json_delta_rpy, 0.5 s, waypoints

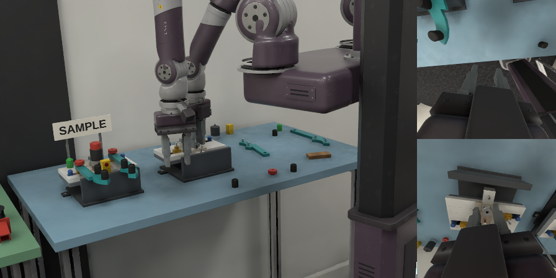R 458 48 89, 1 0 -100, -9 100 0, 30. L 298 259 119, 1 0 -100, -51 -86 -1, 39. Base. Camera -671 1072 527, 70 -66 -27, -70 -71 -5

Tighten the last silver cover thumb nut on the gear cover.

{"right": {"position": {"x": 0.1, "y": 0.0, "z": -0.1}, "rotation": {"roll": 0.0, "pitch": 0.1, "yaw": 12.8}}, "left": {"position": {"x": -0.1, "y": 0.0, "z": 0.0}}}
